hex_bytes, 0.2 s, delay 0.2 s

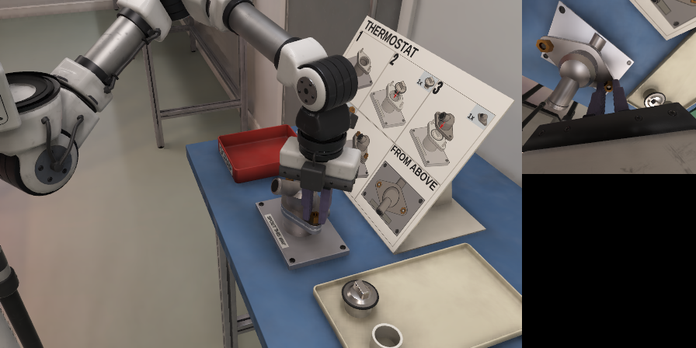R 89 485 567, 1 100 0, 93 -1 -37, 14. Camera 568, 0 58 81, 100 0 0

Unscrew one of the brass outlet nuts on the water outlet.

8017FF8007F47F973DE9B
